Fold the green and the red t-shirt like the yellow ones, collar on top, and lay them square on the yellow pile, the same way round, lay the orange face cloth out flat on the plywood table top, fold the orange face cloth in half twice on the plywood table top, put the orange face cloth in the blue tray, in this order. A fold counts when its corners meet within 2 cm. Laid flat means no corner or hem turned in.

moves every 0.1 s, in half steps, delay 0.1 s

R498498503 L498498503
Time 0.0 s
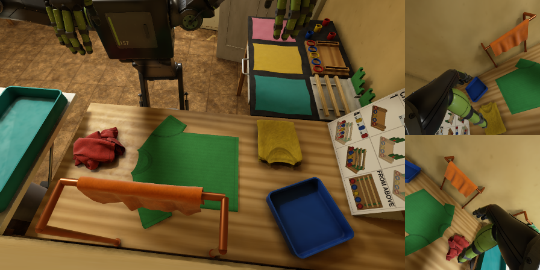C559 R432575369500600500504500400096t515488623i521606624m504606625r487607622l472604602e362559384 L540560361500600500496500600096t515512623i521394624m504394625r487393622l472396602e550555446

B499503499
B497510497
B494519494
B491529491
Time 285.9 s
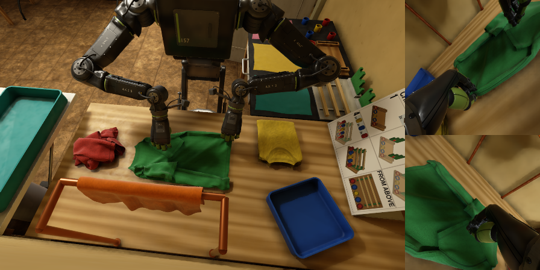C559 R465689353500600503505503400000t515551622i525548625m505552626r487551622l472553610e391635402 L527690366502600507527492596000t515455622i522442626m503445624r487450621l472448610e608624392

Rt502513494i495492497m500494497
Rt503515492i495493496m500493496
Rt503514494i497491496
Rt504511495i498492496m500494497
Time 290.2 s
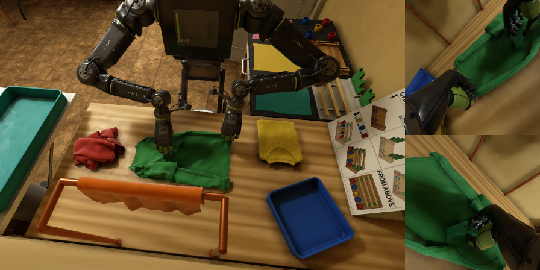C559 R466698355500600501504501400014t516535623i521562624m504565624r487562622l472564609e393640405 L527690366502600507527492596000t515455622i522442626m503445624r487450621l472448610e608624392

Rt501513496i500493498m501496499
R499500502i500494499m501496500r500499500
Rr500498500l500499500
R499502502t500504499m500498500r500497500l500498500
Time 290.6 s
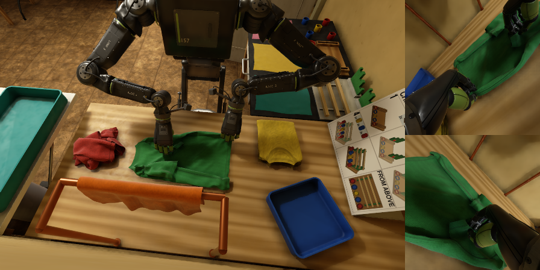C559 R466698355500600501504501400000t516544620i521558624m505561623r487561621l472562609e393640405 L527690366502600507527492596000t515455622i522442626m503445624r487450621l472448610e608624392

Rt500502500i499496499r500497500l500497500
Rt500499501i500498500m500500501
Rt499496501i500499500r500498500l500498500
Rt500497501
Rt500501500i500498500m500499500l500499500
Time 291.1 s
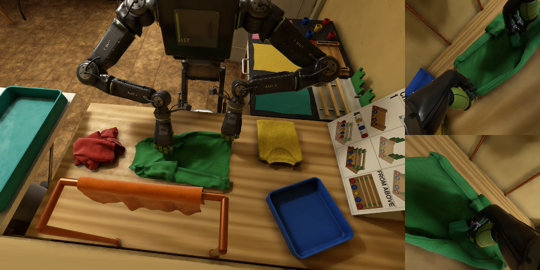C559 R466698355500600500504500400001t516542622i521557624m505559624r487557621l472558609e393640405 L527690366502600507527492596000t515455622i522442626m503445624r487450621l472448610e608624392

R499500504t500504499i500497499
Rt501512496i499493498m500497499r500499500
Rt502519492i499489496m500495498l500499500
R499502502t503520490i499488495m500494498
Rt503520490i500486495r500498500l500498500
Rm500496499
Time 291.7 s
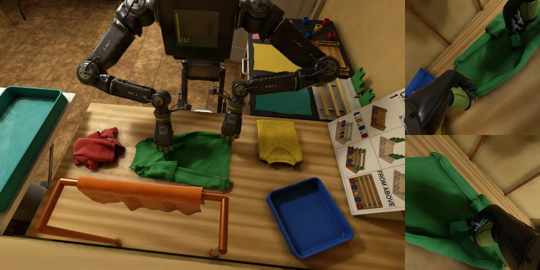C559 R466698355500600501504501400000t516545621i521557624m504556623r487555621l472557609e393640405 L527690366502600507527492596000t515455622i522442626m503445624r487450621l472448610e608624392

Rt503520490
Rt503520490i498485494m500495498r500498500l501499500
Rt503521490l501499500
hold
Rl500499500
Ri499484494
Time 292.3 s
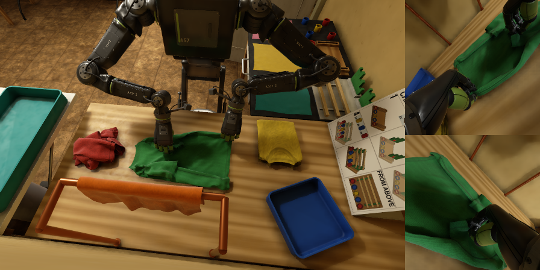C559 R466698355500600501504501400000t515545621i521557625m504555623r487553621l473555609e393640405 L527690366502600507527492596000t515455622i522442626m503445624r487450621l472448610e608624392

hold
R498496499m500495498l500499500
R498488496r501499500
R497476493503498500500t504522489
R495462489i500483493m501495498
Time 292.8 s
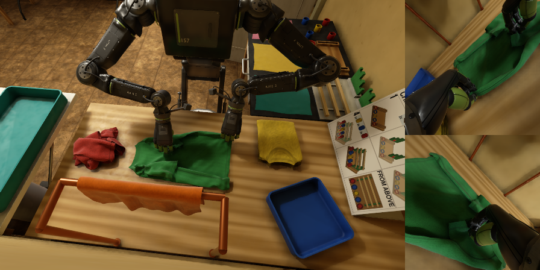C559 R466696354500600502505502400000t515545622i520557625m504555623r488552621l473554609e392639404 L527690366502600507527492596000t515455622i522442626m503445624r487450621l472448610e608624392

R495462489503500500500r500499500
R497468493i499483493m501494498l500499500
R500480497
hold
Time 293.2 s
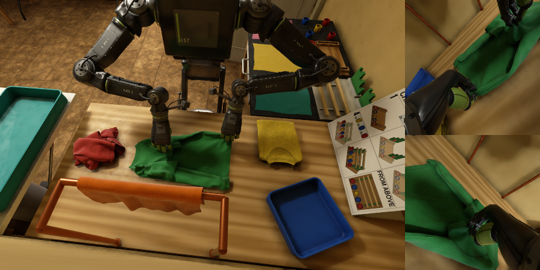C559 R465689352500600503505503400000t515546621i523556625m504555624r488551621l472553609e392636403 L527690366502600507527492596000t515455622i522442626m503445624r487450621l472448610e608624392

hold
hold
hold
hold
R499498502
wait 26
R500496497503500500500 L499492494503500500500
R500494493504500501500 L498486486506500499500
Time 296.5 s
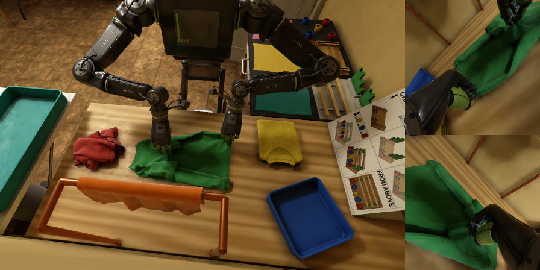C559 R465689352500600504505504400000t515546621i523556625m504555624r488551621l472553609e392636402 L527690365502600508527492596000t515455622i522442626m503445624r487450621l472448610e608624392

R499490487507500500500 L499480474507500497500
R497490483509500501500 L497476466510498497500
R497492480509500501500 L495478462512498497500e485478477
R497494480510500500500 L496484460512500497500e485476477
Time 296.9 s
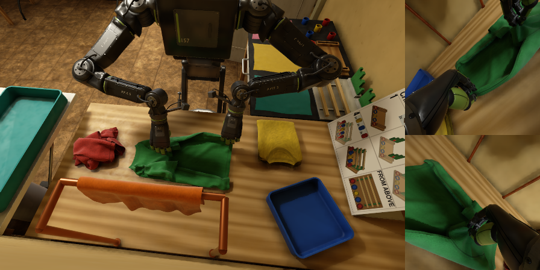C559 R465688348499599510504510401000t515546621i523556625m504555624r488551621l472553609e394634400 L527686358504599516526484595000t515455622i522442626m503445624r487450621l472448610e606620388

R495496479510500500500 L496490460511500498500
R495498479507500500500 L496496460511500498500
R495500479507500500500 L496504460510500497500
R494502481507500500500 L496510460510500497500
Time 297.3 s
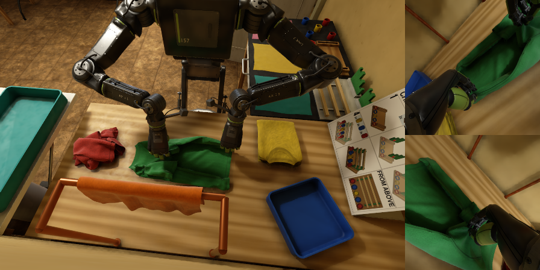C559 R464688343499599517504517402000t515546621i523556625m504555624r488551621l472553609e395633397 L526685349506597524526475593000t515455622i522442626m503445624r487450621l472448610e602617384

R494506481506500499500e508492489 L497516463510500497500
R495508479504500501500 L496520465508500496500
R495512479507500500500 L495524469507500497500
R496516482509500501500 L497526473506500499500
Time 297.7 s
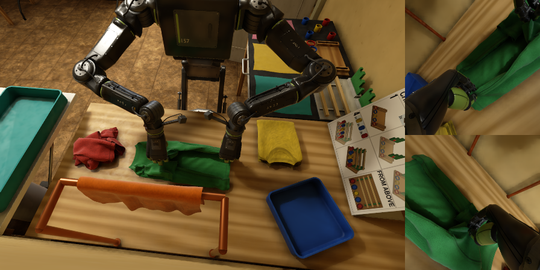C559 R463690338499598522505522403000t515546621i523556625m504555624r488551621l472553609e398632395 L525690342509595531525468591000t515455622i522442626m503445624r487450621l472448610e596619380

R495516487507500500500 L498524479503500500500
R499512492504500501500 L499518487503500500500
L501510496
R500500500
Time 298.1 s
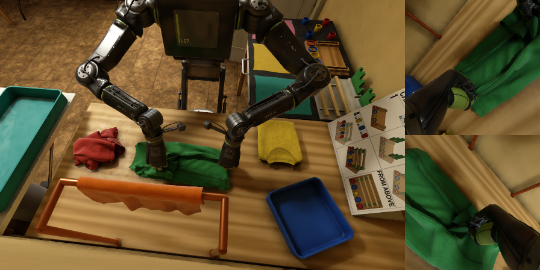C559 R462693336499597526504526404000t515547621i523556625m504555624r488551621l472553609e400632394 L525694338509594533525465590000t515455622i522442626m503445624r487450621l472448610e593621378

L500498503
hold
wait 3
R500502503t503518491i497485494m500494498l500501500 L500500500t503480490i498517493m501506497r500499500l500499500
R502504501t501506497i498493497m500500499r500505500l500505500 L498502499t501493496i499509496m501501499r500494500l500495500
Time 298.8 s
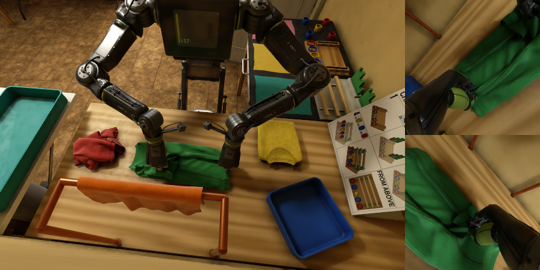C559 R462693336499597526504526404000t515547621i523556625m504555624r488551621l472553609e400632394 L525695338509594533525466590000t515455622i522442626m503445624r487450621l472448610e593621378

R500506500t500488502i498505500m500508501r500510500l500512500 L498504499498500499500t500511501i500496499m501492500r500490500l499487500
R498504499t500482503i499509500m500510501r500509500l500510500 L498504499t500517503i500492500m500489501r500486501l500488500
Rt501480503i499510500m500510501r500508500l500507500 Lt500518503i500491500m500489501r500489500l500493500
Rt500488502i500507500m500505501r500507500l500505500 Lt500511502i500494501m500495501l501494500
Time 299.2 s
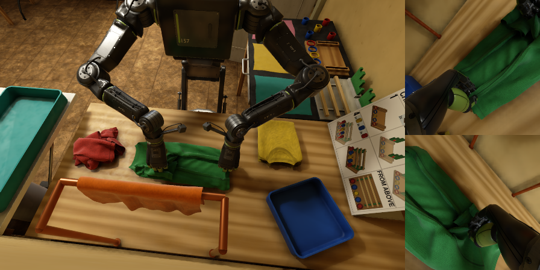C559 R462694336499597526504526404013t515535623i521562625m504563625r488560621l472563609e400633394 L525696337509594533525466591014t515466624i521438625m504437625r487438622l472436610e593622378

Rt500496500i500502500m500501500l500504500 L499498502t500503500i500499500
Rt500501500 Lm500501500
hold
hold
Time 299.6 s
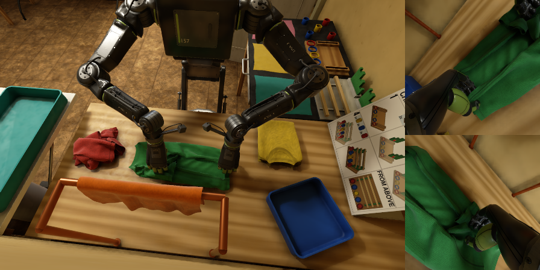C559 R462694336499597526504526404023t515528624i521566625m504565625r488566621l472568609e400633394 L525696337509594533525466591022t515472624i521435625m504434625r487434621l473432610e593622378

R500496493 L498498496
R500494486500502497500t500499500i500501500m500501500r500501500l500501500 L498496489t500501500i500499500m500499500r500499500l500499500e490494493
R500486480498500499500 L497490483e491488491
R499478477496500499500t500493500i500506500m500506500r500506500l500506500 L498482479499500502500t500506500i500494500m500494500r500494500l500494500
